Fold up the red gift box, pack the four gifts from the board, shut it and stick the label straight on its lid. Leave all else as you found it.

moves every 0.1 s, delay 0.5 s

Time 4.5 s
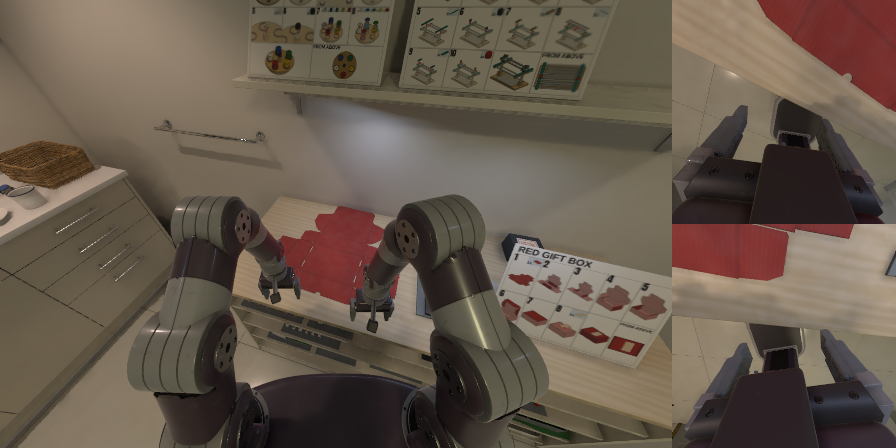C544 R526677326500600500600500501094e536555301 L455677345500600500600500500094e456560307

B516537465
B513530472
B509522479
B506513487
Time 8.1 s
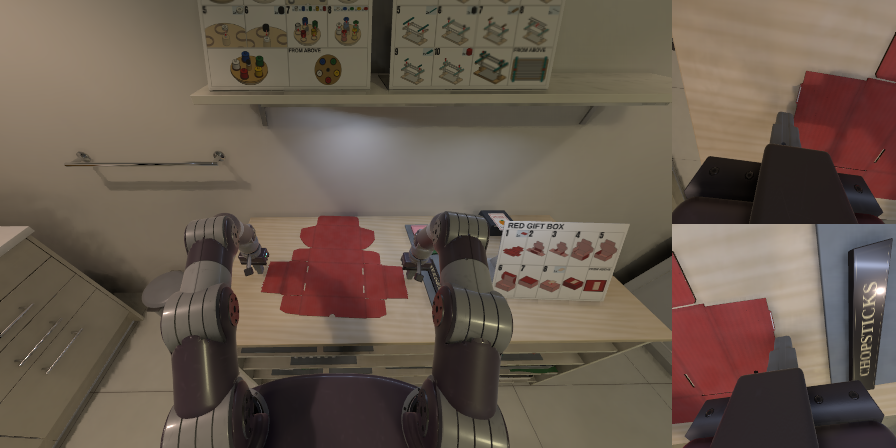C544 R573695374500600506600500496000e563584326 L423695381500600507600500495000e435589328

L500499500
hold
hold
hold
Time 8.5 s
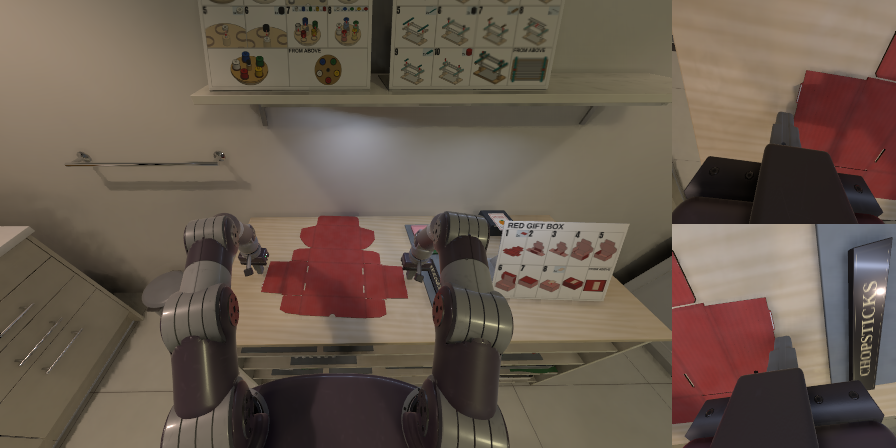C544 R573695374500600506600500496000e563584326 L423695381500600507600500495000e435588328

R502508498 L504508497
R504515497 L507516496
R503513498 L506514497
R501507499 L503507499
R498502499 L502503499
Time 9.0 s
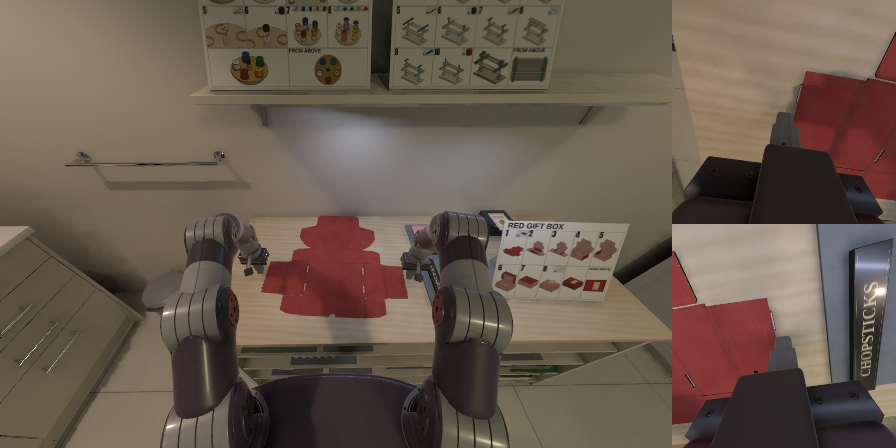C544 R573695374500600506600500496000e563585326 L423695381500600507600500495000e435589328

R496501499 L503501499
R495500499 L504500499
R495499499 L504499499
R496496499501500498500 L503496499500500502500
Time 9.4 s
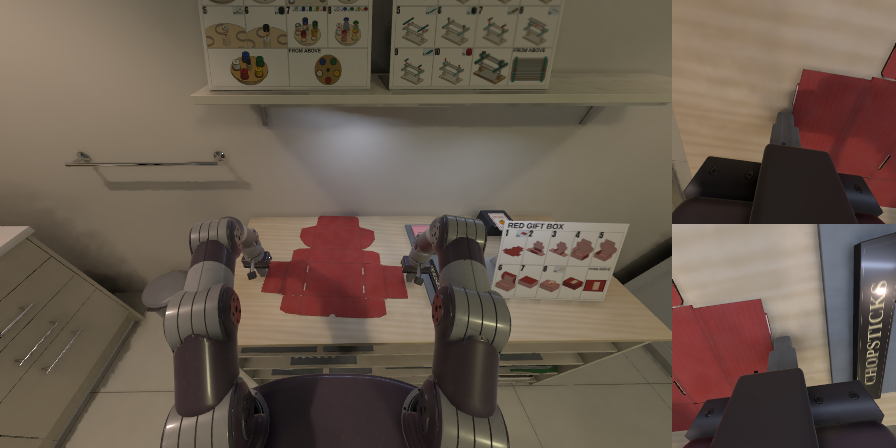C544 R574700374500600506600500496000e563588327 L425700380500600507600500495000e436592329

R496493499501500496500 L503492499500500504500
R496488499500500494500 L504488499501500506500
R495486499499500492500 L506486499501500507500
R492485499499500491500 L508485499500500509500
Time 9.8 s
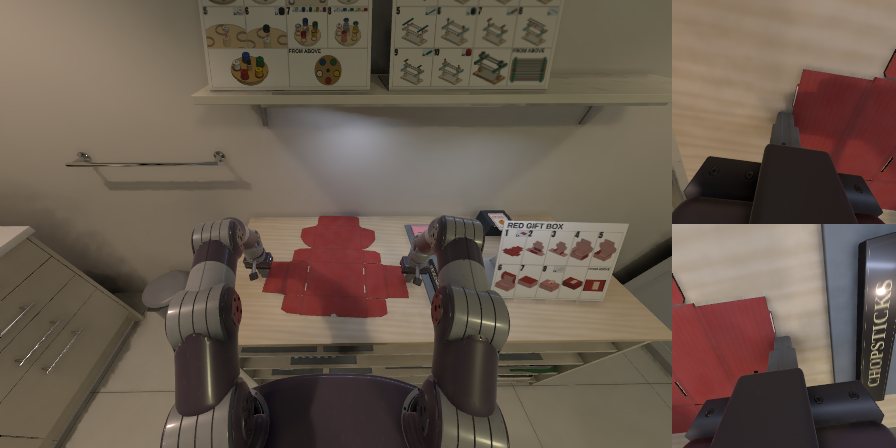C544 R573701374501600506600500496000e563588328 L426700381500600507600500495000e436592330

R490485499500500491500 L509484499500500510500
R488484499500500490500 L512484498500500510500
R486484499500500489500 L514484498500500511500
R484485499499499488500 L516485498500500512500
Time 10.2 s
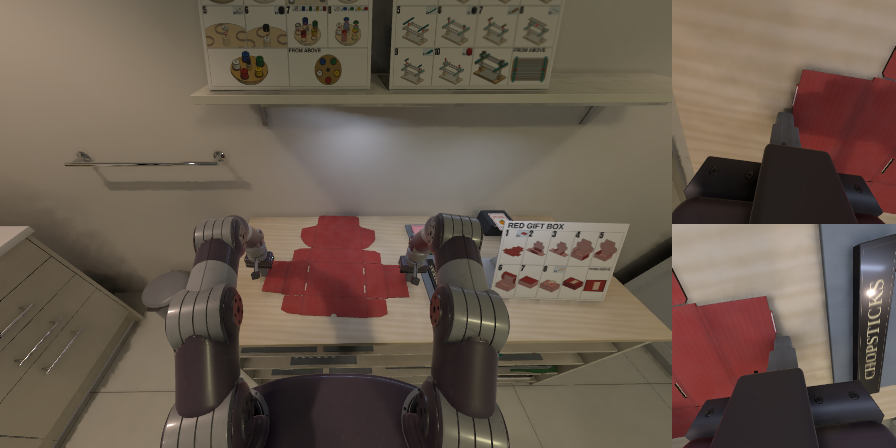C544 R573698374508599506600493496000e560586327 L426698380493599508600507496000e439589329

R486486500499499490500 L514486498500500509500
R499486500501499501500 L501487499500501499500
R511487502502500512500 L489487502500501489500
R507492516502500515500 L494492516502500485500
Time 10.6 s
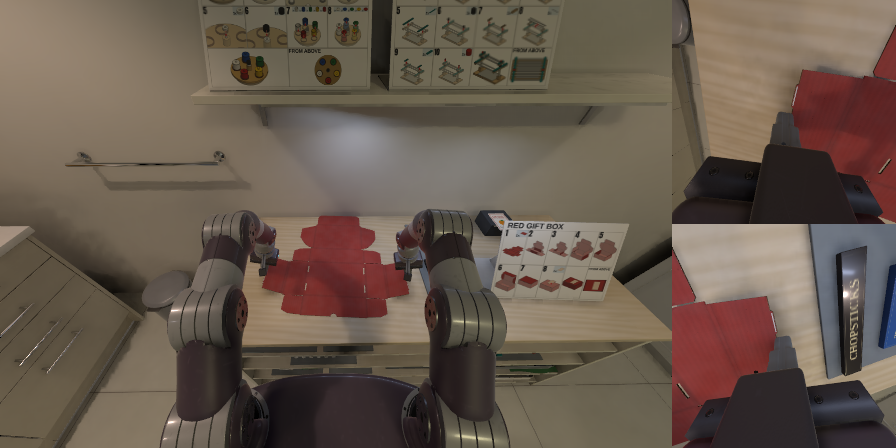C544 R571691374524597505597476496000e552582326 L429691380476597508597524496000e447585328

R496500531503499513500 L506501530503500487500
R490507540504499511500 L513507540503501488500
R488509541505499511500 L516509540503501488500
R483512535505499510500 L520512534504501489500
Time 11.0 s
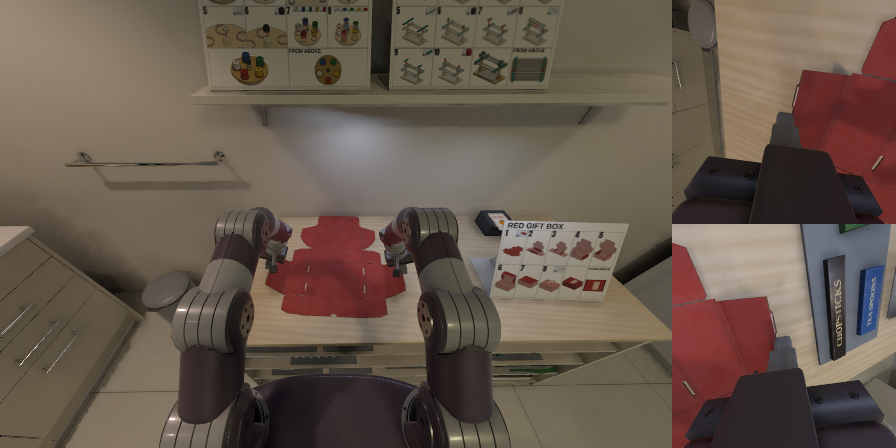C544 R568685374536593505593464496000e546579325 L432684380464593508593536496000e453582326

R477516528505499510500 L525515526504501490500
R472521518504500508500 L529520516504500492500
R471522509504500506500 L530523508504500494500
R480515503503500504500 L520515502503500496500
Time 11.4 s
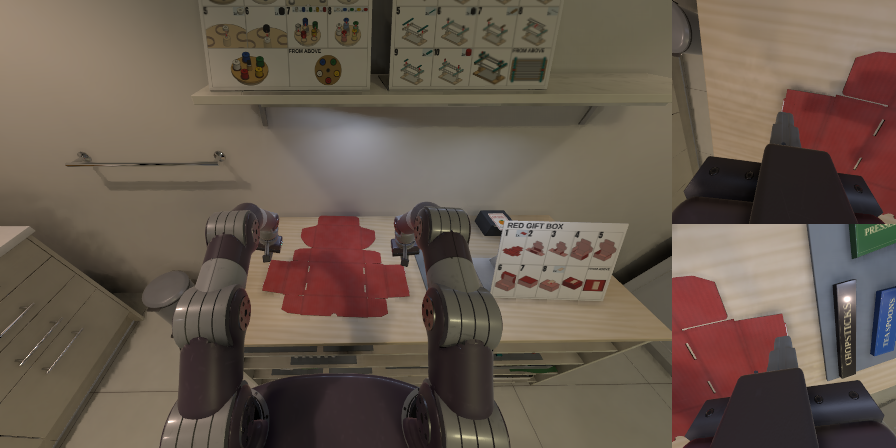C544 R567684386518598509598482496000e552582328 L433684392483598511598517496000e447586330

hold
hold
hold
R499507500 L501508500
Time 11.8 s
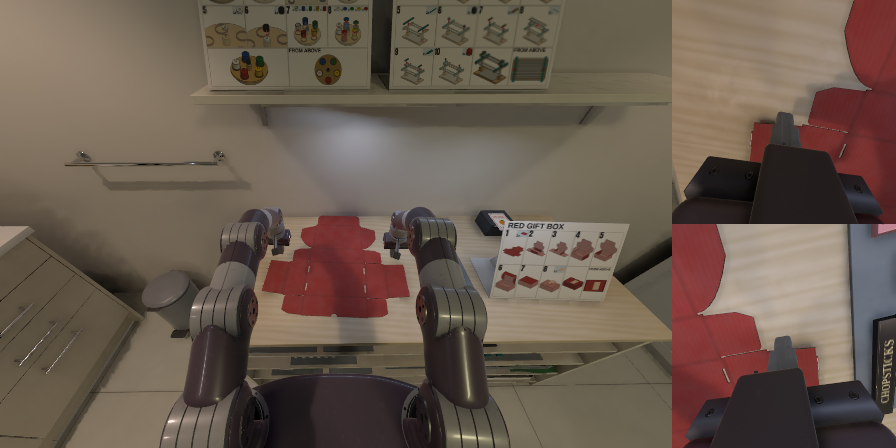C544 R558692399504599515600496496000e552594333 L443691403497599515600503496000e448599334

R499514501 L502515501
R499513500 L502513501
R499506500 L501506499
R498502498 L502501498
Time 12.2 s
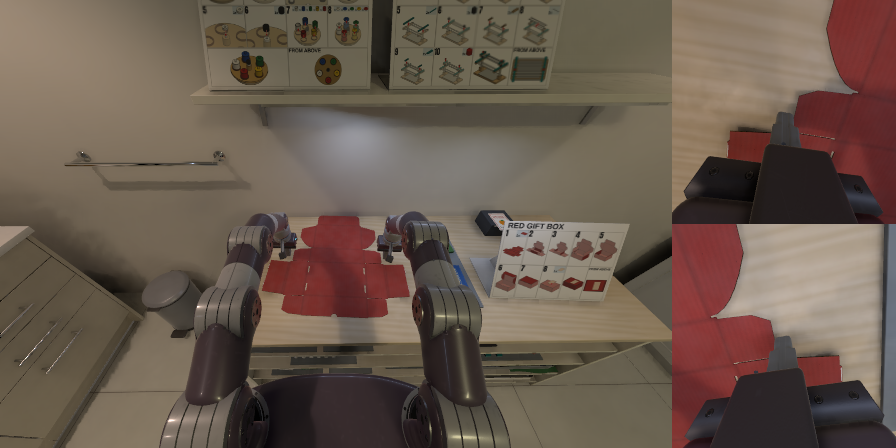C544 R553695400501599517600500496000e550597333 L448695404501598518600500496000e450601335

R496501498 L504501498
R495501498 L505500499
R495499499 L505499499
R496496499 L503495499
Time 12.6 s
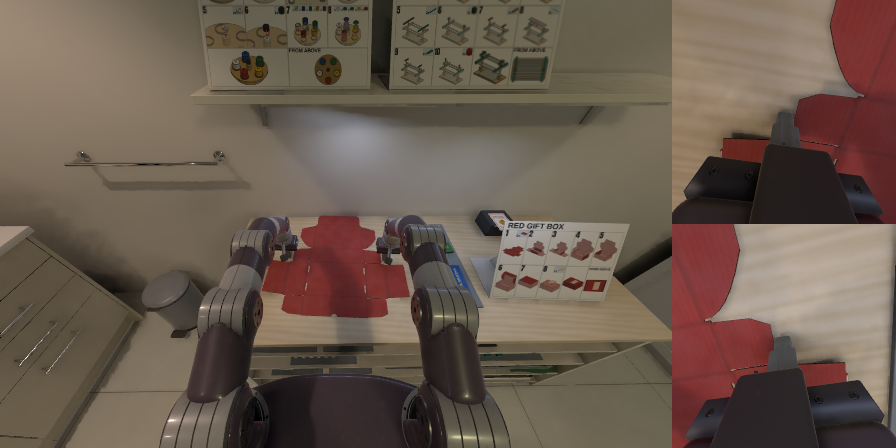C544 R553700400501599517600500496000e550601334 L449700404501599517600500496000e450606335

R497490500 L503490499500500499500
R496485499 L504485499
R494482499 L506482498
R491480499 L508480498
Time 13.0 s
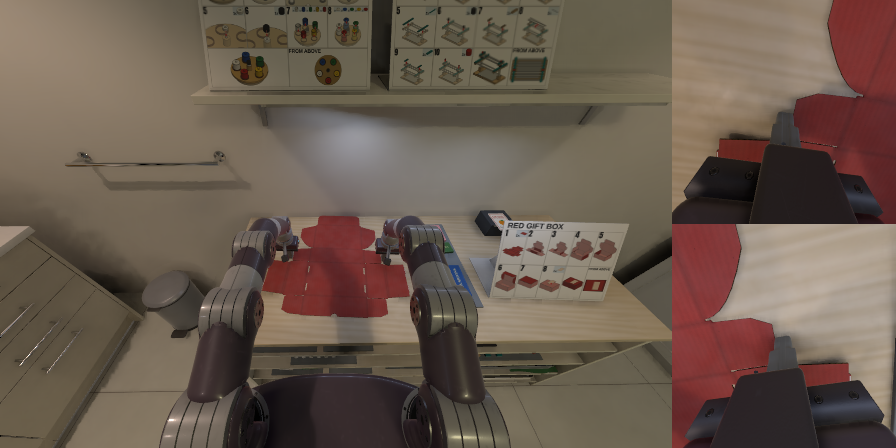C544 R552700400501598517600499496000e549601335 L450700405501598518600500496000e451606336

R491482499500499501500 L509481499
R502492499 L499492499
R513504499 L488505499
R512518499 L488518500
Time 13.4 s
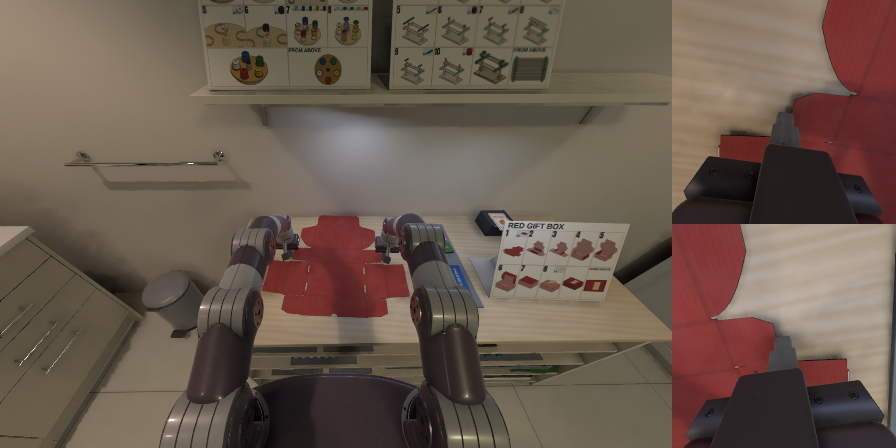C544 R552697400502599517600499496000e549598334 L450697404501598517600500496000e451603335

R504526499 L496526500
R497518499500500501500 L502517499500500499500
R493502499501500503500 L506502498500500497500
R492488498501500508500 L508488498500500492500
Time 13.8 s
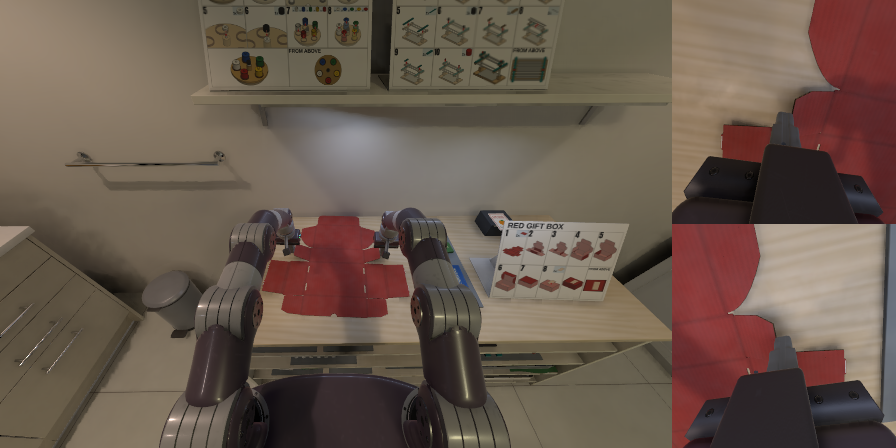C544 R550691400501599517600500497000e548594333 L452691405501598517600500496000e452599334

R490480498500501513500 L510480498500500487500
R485479499500500516500 L515478499500500484500
R481482500501499516500 L519481498499500484500
R474486500501500515500 L525486498499500485500
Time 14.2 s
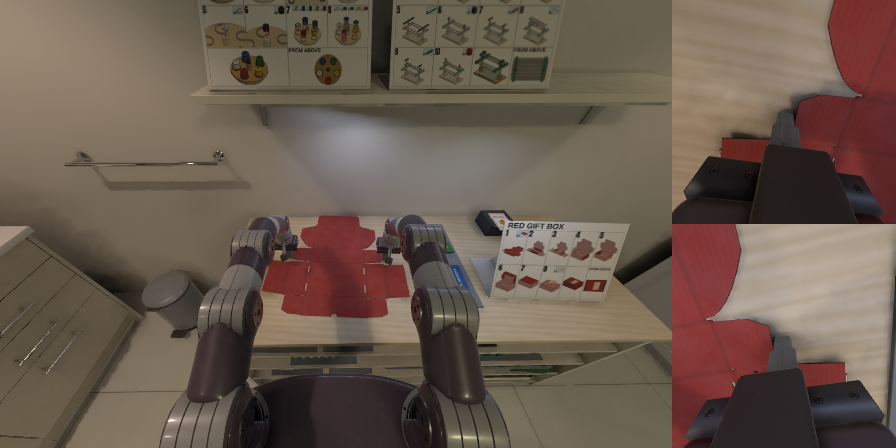C544 R553699400500599516600501497000e550601334 L449699404502599517600499496000e450606335

R469491500500500512500 L530492498499500488500
R467494500500499507500 L532494498500500493500
R467498499 L534497496
R467505499500500501500 L534504496500500499500
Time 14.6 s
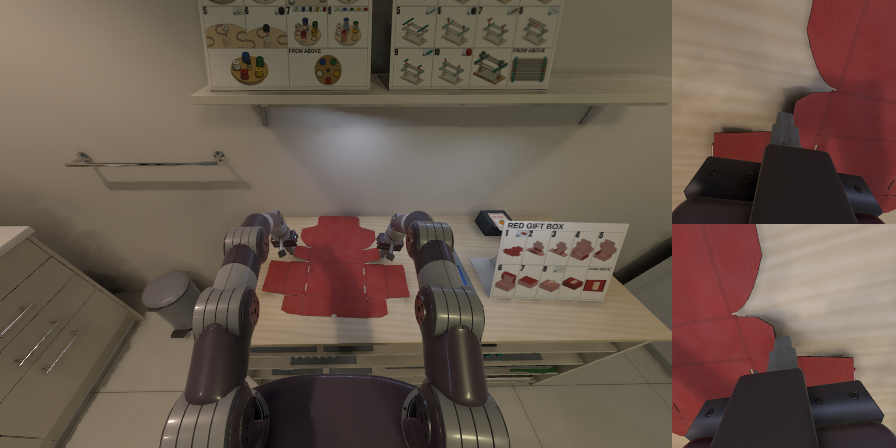C544 R549692401484597518598517496000e553596334 L453692405518597517598482496000e447602335

R468512500 L531512497
R474518500 L525519498
R482521500 L517521499
R490518499 L510518498
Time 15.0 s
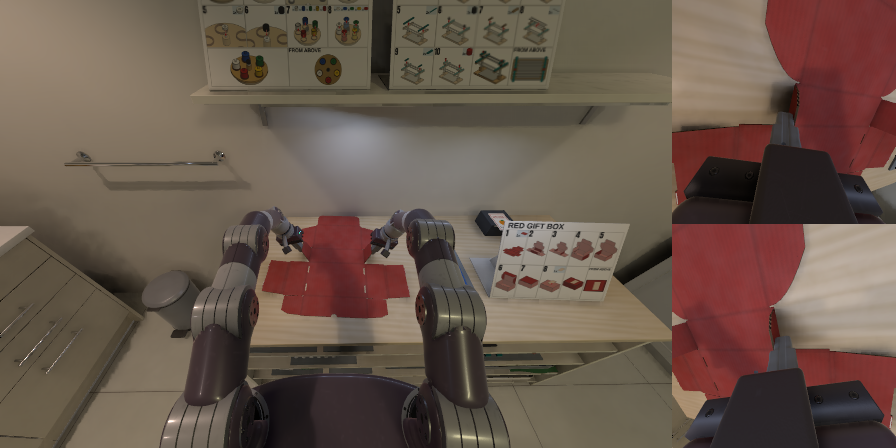C544 R536688401468593518594533497000e552595332 L465688404534593516594466496000e449600334

R496513499 L505513498
R499506499 L502506498
R500502499 L500501498500500500500
R506488498500500497500 L495488499499500502500
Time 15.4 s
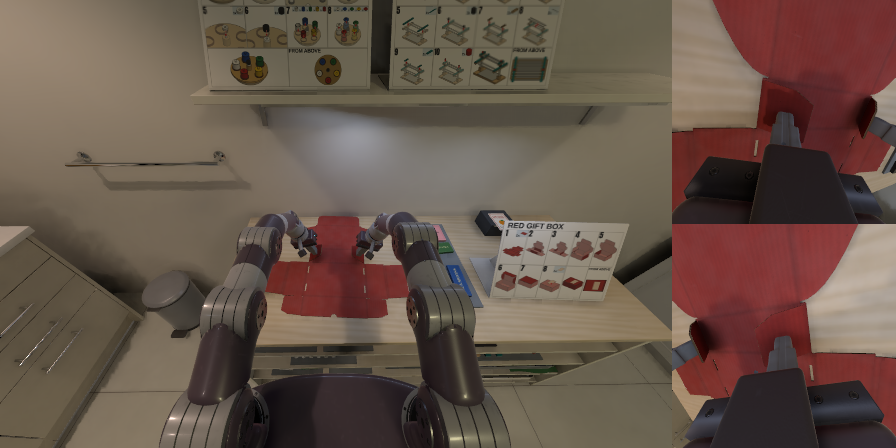C544 R523693401467593518594534497000e544599334 L478693403534593515594466496000e456603335

R515473498500500494500 L487472499500500506500
R526469498500500491500 L475468499501500509500
R534475496499500489500 L467476498500500511500
R537487492498500487500 L463488494499500513500
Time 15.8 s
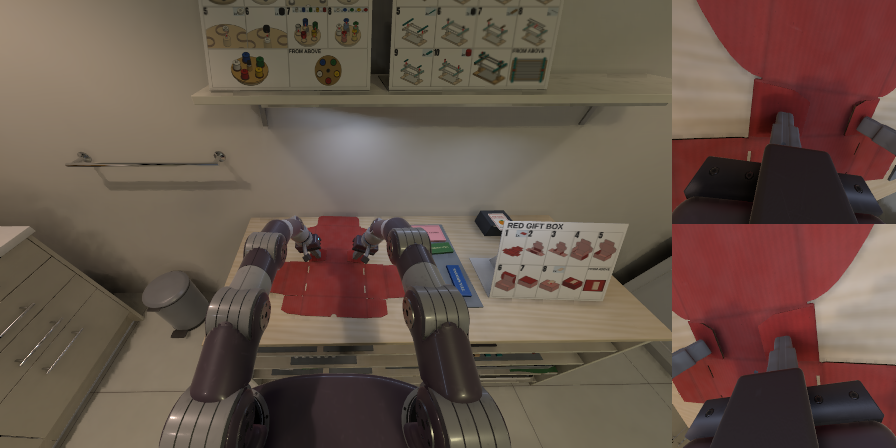C544 R521698402467593519594534497000e543603335 L481698404534592516594466496000e457608336

R535497484498500487500 L464496487498500513500
R526500469497500490500 L471499472498500510500
R517500456497500493500 L479500457497500507500
R512500449497500495500 L484501450497501505500
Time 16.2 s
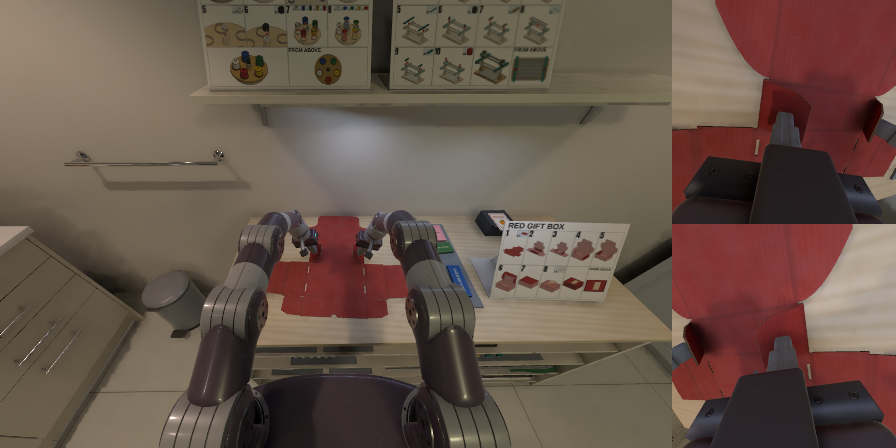C544 R527690401474595518596527497000e544595333 L476689403527595516596473496000e456599334

R510501448496500496500 L486501450497501504500
R510502449496500496500 L486502450496500504500
R511503450496500496500 L485503451496500504500
R511504450496499497500 L485504451496500504500
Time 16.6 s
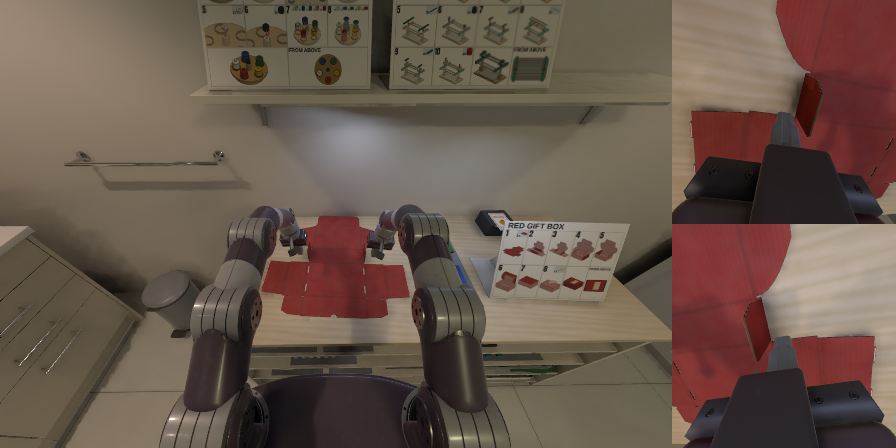C544 R539687396489598516599512496000e546587330 L463687399513598515599488496000e454591331

R511507450496499497500 L485506451497500504500
R513513453 L484513454
R513518459 L484518460
R508512476e505503504 L490513476e494503498
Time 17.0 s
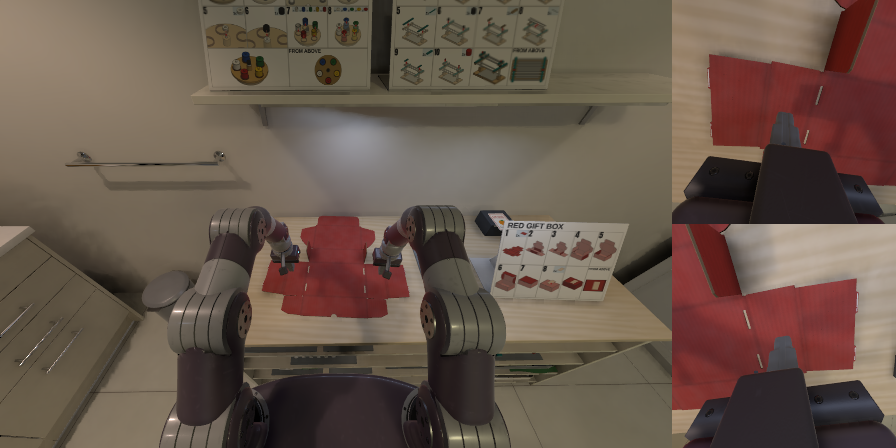C544 R545688373496599511600504496000e547576323 L455688377506599511600495496000e452579325

R503503492 L496504491
R500500498
hold
R500500499 L501500498
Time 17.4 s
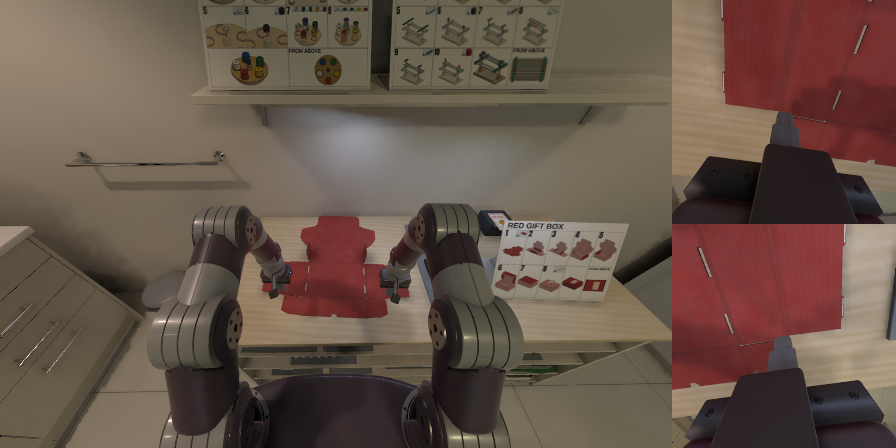C544 R549691355500600507600501497000e549572318 L449691359501600508600499495000e450573319

R501506500 L503507496
R501513500500500499500 L504513496500499500500
R500512500 L503512498
R499507500 L501507498
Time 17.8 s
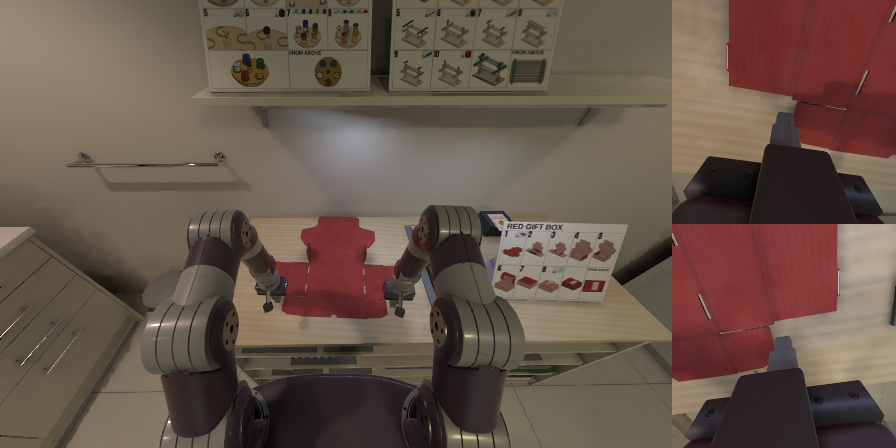C544 R551697346500600507600500497000e550573319 L446696351501600507600500496000e448575319

R498502499 L502503498
R497500499 L503501498
R496500499 L504500499
R496498500 L505499499
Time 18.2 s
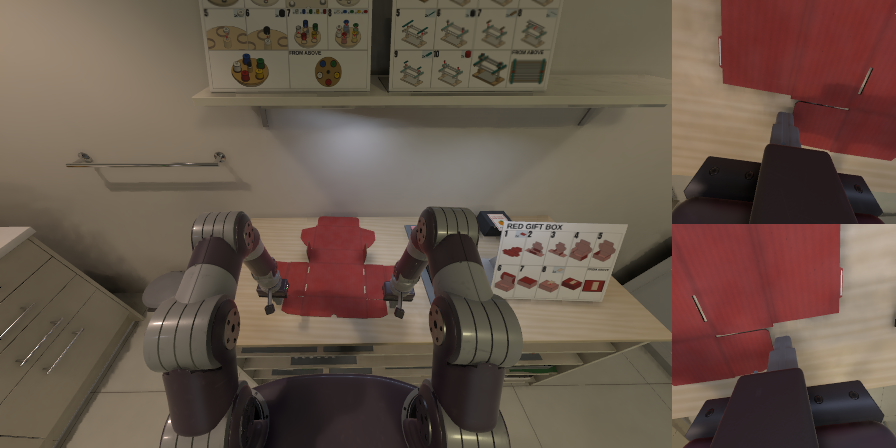C544 R552700347500600506600500497000e550576321 L447699350501600507600500496000e448578320

R497495499 L504495499
R497490499 L503490499
R496485499 L504485499
R494482499 L506482499
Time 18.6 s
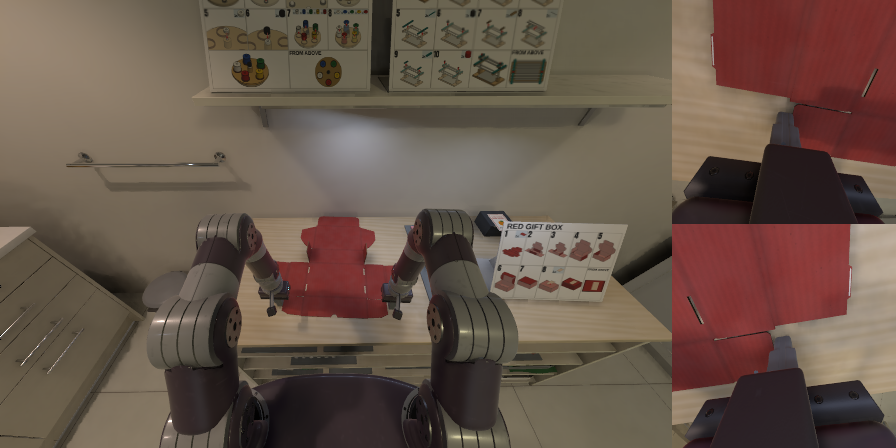C544 R551702347501600506600499497000e550578322 L448701350501600507600500496000e449579321

R492481499 L508481499
R492483499 L508483500
R502493500 L498493500
R513505499 L487505500
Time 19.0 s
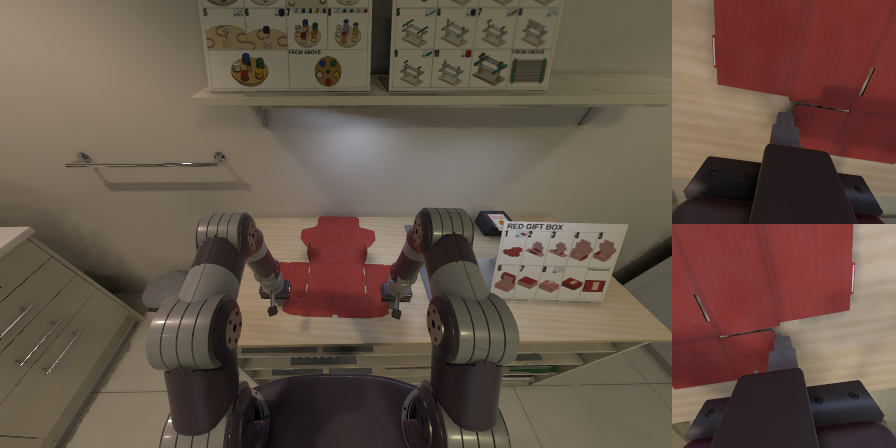C544 R550700347501600506600499497000e549576320 L448699350500600507600500497000e450577320

R511518500e508505502 L489518500e491514514
R503526500e504522513 L496526500e497510511
R497518500501500501500e500513509 L502518499500500499500e500515510
R494503498501500503500e500504501 L506503499500500498500
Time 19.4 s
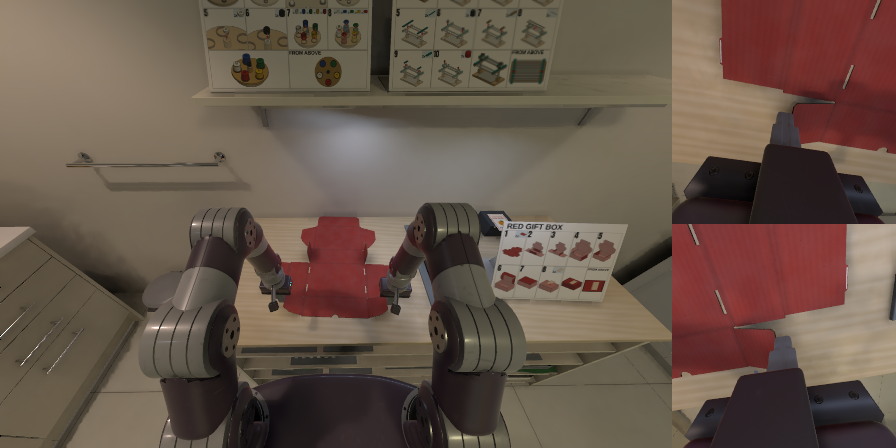C544 R548692347501600507600499497000e547570317 L451692350500600507600500496000e451572317

R493489497500500507500e505493494 L508489498500500493500
R492481498500500512500 L509481497499500488500
R487480500501499515500 L513479498499500485500
R483481500501499516500 L518480499500500484500
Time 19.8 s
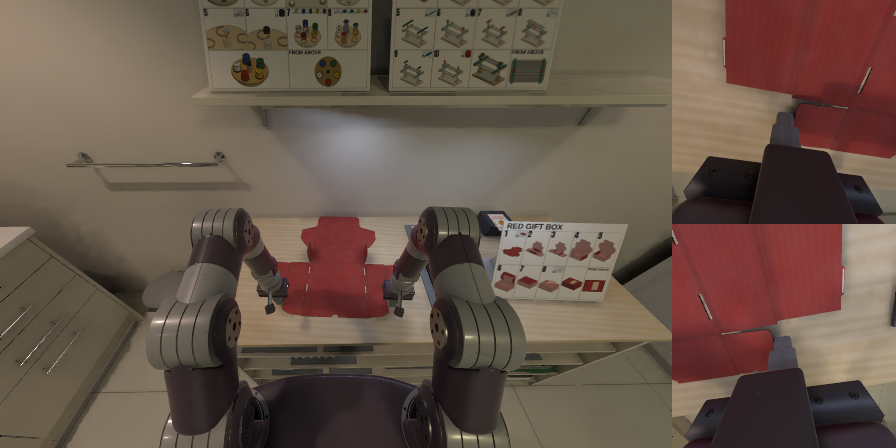C544 R551699347501600506600500497000e550575320 L447699350501600507600500496000e448576320

R476485500500500515500 L524485500500500484500
R470490500500500513500 L529490499500500486500
R468493501500500509500 L531493499500500492500
R467497500 L533497498
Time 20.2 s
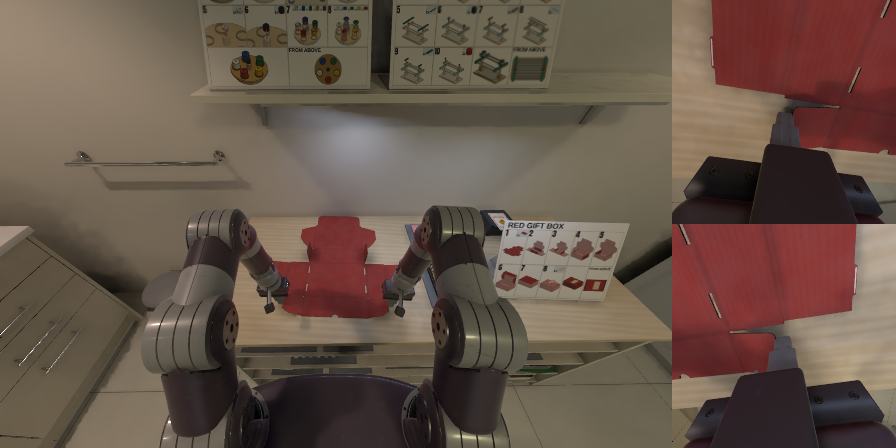C544 R549695347491599507599510496000e552573317 L450695350510599506599490497000e447574318

R467504499 L533504497
R468511499 L532511498
R473518500 L527517499
R480522500 L520521499
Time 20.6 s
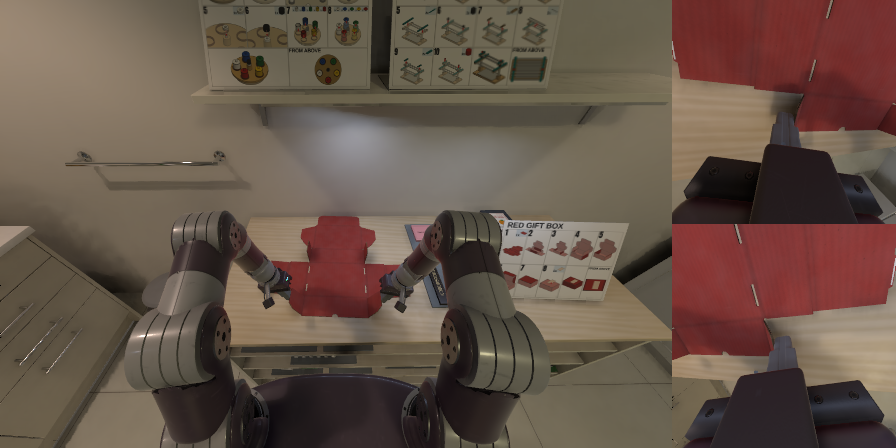C544 R539688347470595508595531497000e553571312 L459688350532595506595468497000e445572314

R489519499 L512519499
R495514499 L505515498
R498508499 L502508498
R499503499 L500503498
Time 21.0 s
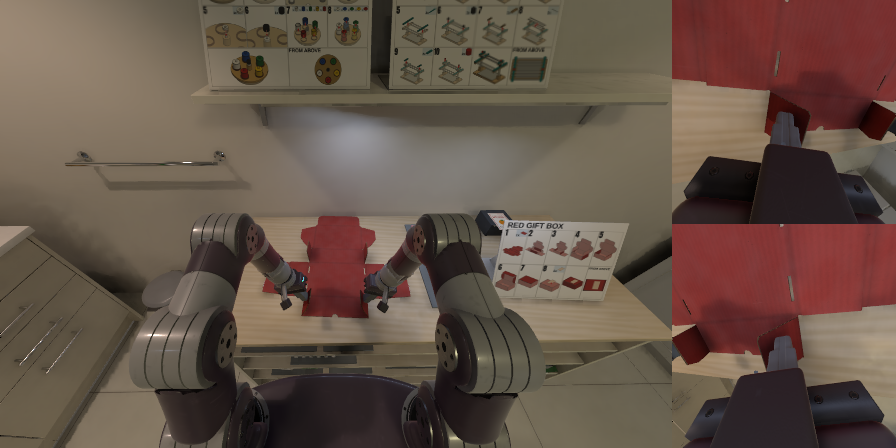C544 R525690348467594508594533497000e545573313 L473690349534594505594466497000e453574315

R504491499500500498500 L495491498499500502500
R512474498500500495500 L489475498500500505500
R523469498500500492500 L478469500501500508500
R531476498500500489500 L469475499500500510500
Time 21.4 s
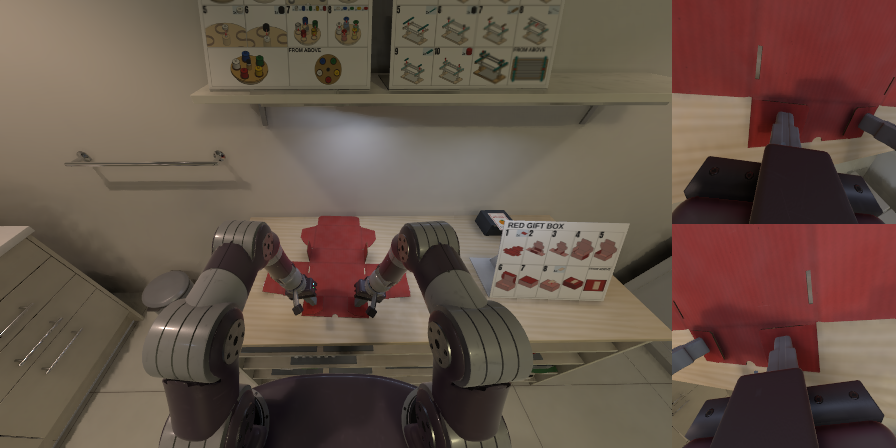C544 R519698348467594508594534497000e541580315 L480698349534594505594466497000e457580317

R528485496499500489500 L474480501499500511500
R519491493497499490500 L485481503497500511500
R514494490496499490500 L491480502496500510500
R513494489496499490500 L494480502497501510500
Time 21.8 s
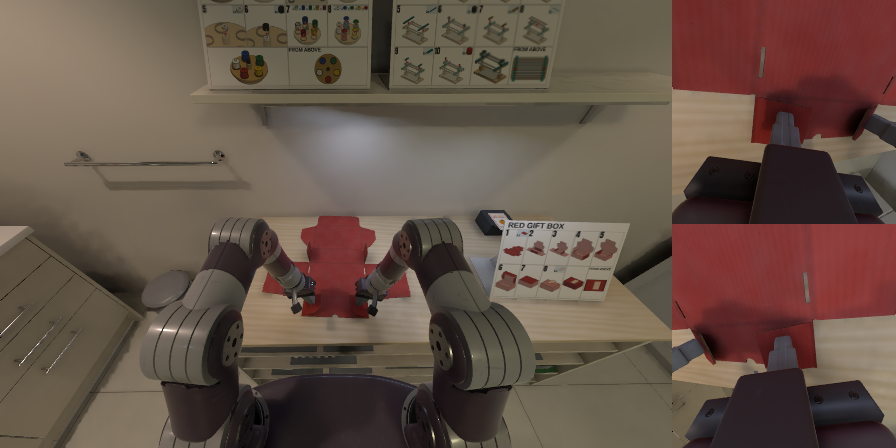C544 R521693347470595508595531497000e542575313 L477693348531595505595469497000e457575315

R507496487497497492500 L511484508498506510500
R500499486499493495500 L532491516498512510540
R497501486500490497500 L542499524499513507540
R496502486500489498500 L543505529500510503540
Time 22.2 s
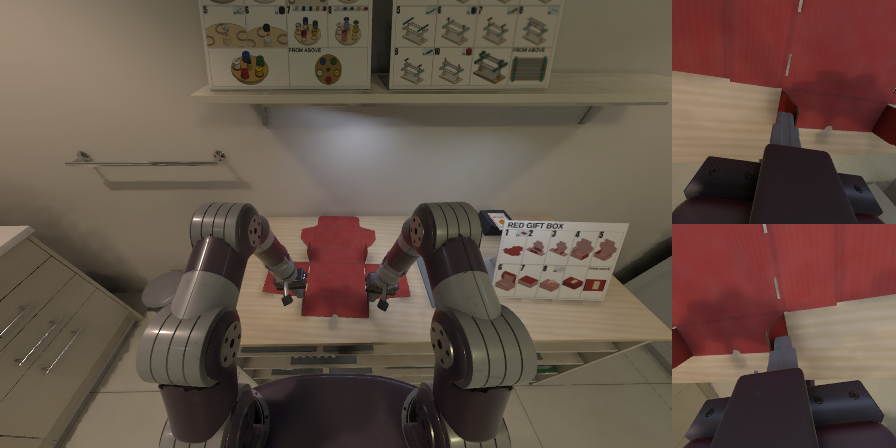C544 R532686346483598506599517497000e543566313 L468683350517598504599483497000e456566313

R495501486499490498500 L541510532501509500540
R494500486499490498500 L540513533501509499531
R494501486500490498500 L537518532501509499500
R495502486500490498500 L534523531501509499500
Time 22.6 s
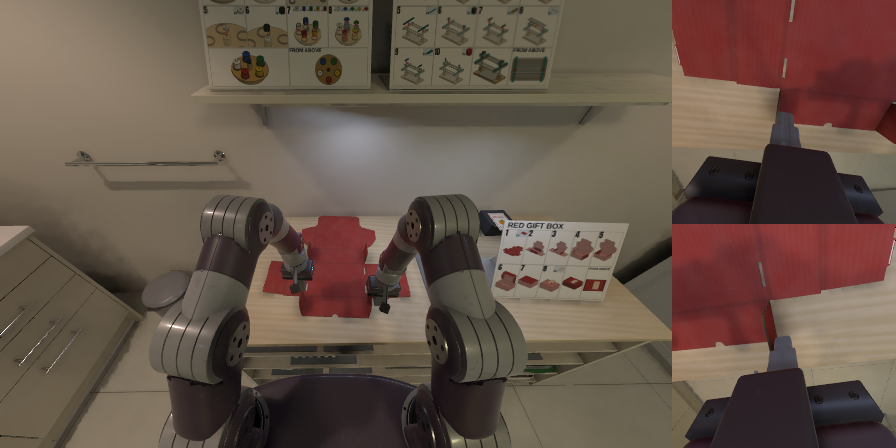C544 R534684341494600502600506502000e541563313 L473677354503600500599497488009e464564313

R495501486500490498500 L533526531501509499500
R495500486499489498500 L532527530501510499500
R496500491500475499500 L521519520501523499500
R498500496500459500500 L507508508501540499500
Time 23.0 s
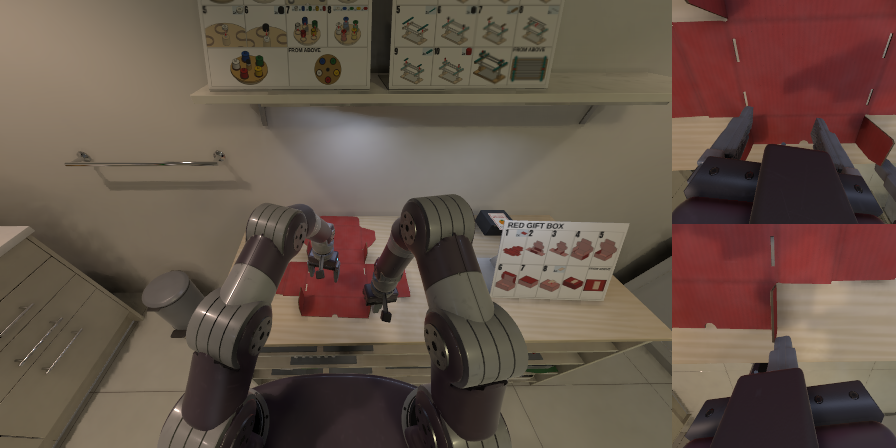C544 R532685335497600500598503518000e538562311 L491681367500600499596500474080e475575320

R499499498500450500500 L500501502501550498500
R500499498500448499500 L499499500501553499500
R500499499500448499500 L499499499501552499500
R500500500500449500500 L500499499500550500500
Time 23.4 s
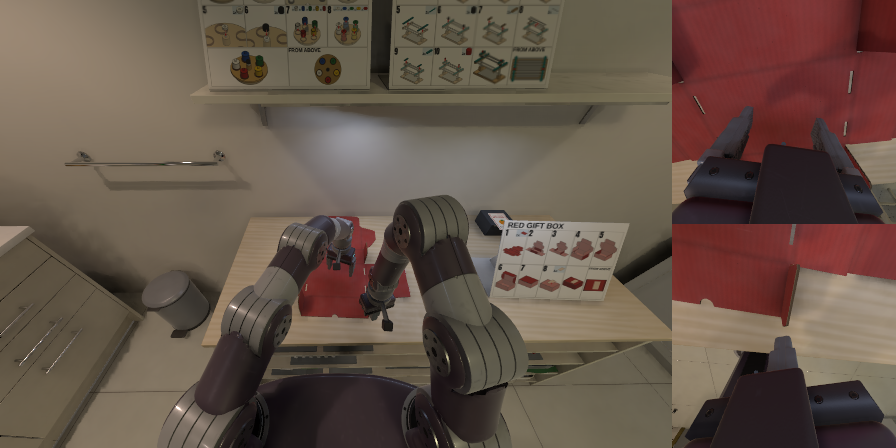C544 R530686329500600500594500533000e534561309 L506692380499600498592500460080e483596328

R500500499500466500500 L499499499500534500500
R500499499500487500500 L499499499500514500500
R499499499500497500500
L500499499
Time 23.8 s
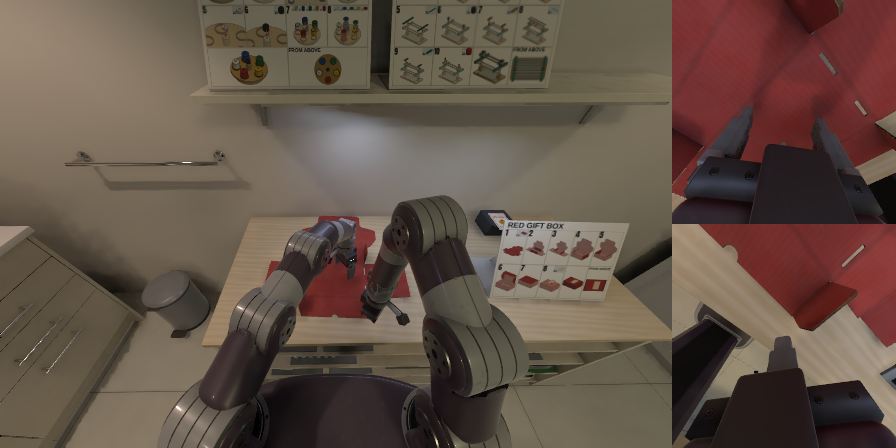C544 R529686328501600500551499586000e534561309 L508694382500600499545499411080e484601328

L500500500
R499504505499500500500 L498507500501499499500
R498510513497500500500 L495516500501498499500
R498510514496500500500 L495518500
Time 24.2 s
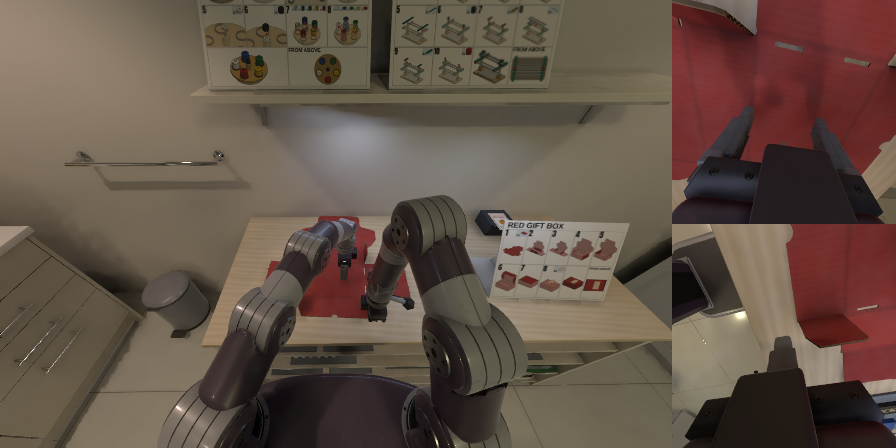C544 R529686328500600500503500600000e534561309 L508694382499600499496499400080e484601328

R499505510497500500500 L497513500
R500499499500500500500 L500499499
hold
hold
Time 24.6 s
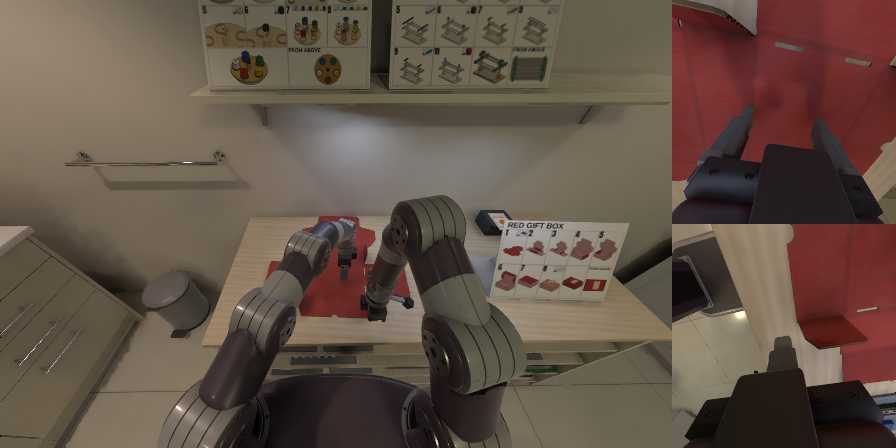C544 R529687329500600500502500600000e534562310 L508695383500600500497500400080e484601329

L499499499
hold
hold
R499500498 L499500499
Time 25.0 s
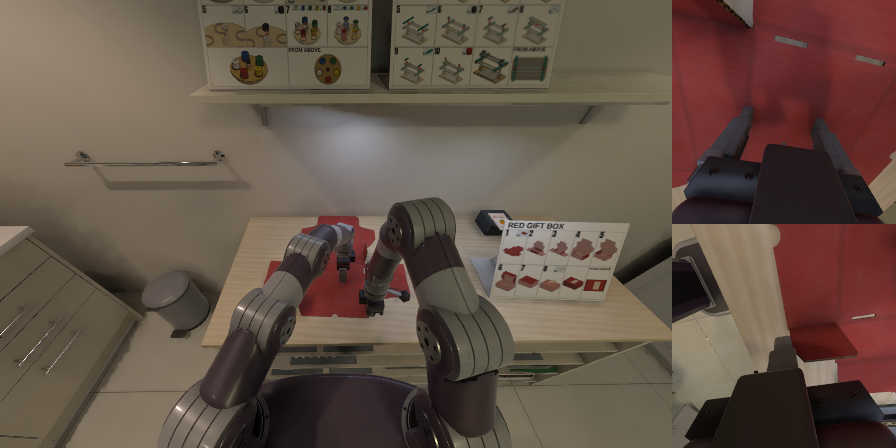C544 R529690333500600495502505600000e534566313 L507699383500600500498500400080e483604329

R499500498501500500500 L499502499
R499501501 L498503499
R499501505499500500500 L498505499
R499501507
